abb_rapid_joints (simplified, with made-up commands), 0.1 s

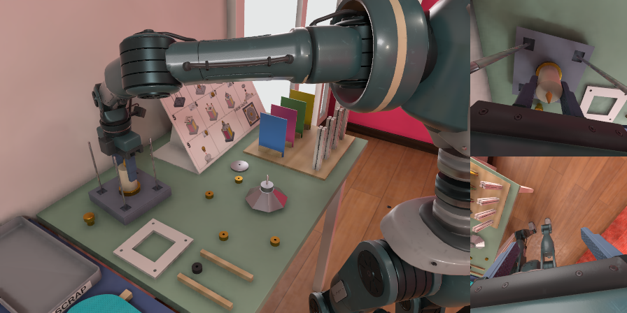R joints 91 52 -61 119 -73 116 -108, 357 -215 383, 0 0 -100, 0 -100 0, 110. L joints 71 89 -102 70 -79 60 -69, 309 656 77, 0 0 -100, -74 -68 0, 39. Torso joints 454. Base. Camera -458 493 614, 82 -12 -55, -15 -99 0
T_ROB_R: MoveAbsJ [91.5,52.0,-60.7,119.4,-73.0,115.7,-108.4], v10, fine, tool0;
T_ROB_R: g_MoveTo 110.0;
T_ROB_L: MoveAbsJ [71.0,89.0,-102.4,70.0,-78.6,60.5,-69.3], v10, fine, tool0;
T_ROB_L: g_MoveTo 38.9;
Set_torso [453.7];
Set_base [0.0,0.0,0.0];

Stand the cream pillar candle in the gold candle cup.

T_ROB_L: MoveAbsJ [70.7,88.8,-102.5,69.8,-78.5,60.1,-69.4], v20, fine, tool0;
T_ROB_L: g_MoveTo 32.3;
Set_base [0.0,0.1,0.0];
